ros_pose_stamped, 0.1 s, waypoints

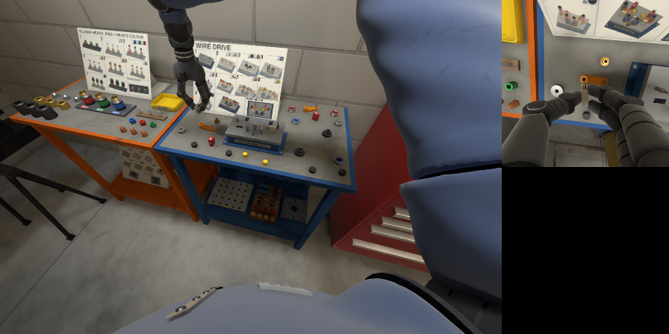R 806 163 123, 3 3 -100, -28 -96 -4, 6, tips 0 -16 176, 15 12 178, -15 14 178. Base. Camera 134 -8 536, 63 -4 -77, -7 -100 0
pose: {position: {x: 0.8063, y: 0.1633, z: 0.1234}, orientation: {x: -0.990, y: 0.139, z: -0.014, w: 0.017}}
gripper: {position: 0.0061}
thumb: {thumb_x: 0.0000, thumb_y: -0.0158, thumb_z: 0.1762}
index: {index_x: 0.0152, index_y: 0.0115, index_z: 0.1780}
middle: {middle_x: -0.0152, middle_y: 0.0140, middle_z: 0.1777}
base: {forward: 0.0000, left: 0.0000, turn_left: 0.000}

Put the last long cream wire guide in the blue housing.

pose: {position: {x: 0.7760, y: 0.1138, z: 0.1236}, orientation: {x: -0.913, y: 0.408, z: -0.019, w: 0.016}}
gripper: {position: 0.0000}
thumb: {thumb_x: 0.0000, thumb_y: 0.0010, thumb_z: 0.1692}
index: {index_x: 0.0152, index_y: -0.0021, index_z: 0.1720}
middle: {middle_x: -0.0152, middle_y: 0.0007, middle_z: 0.1722}
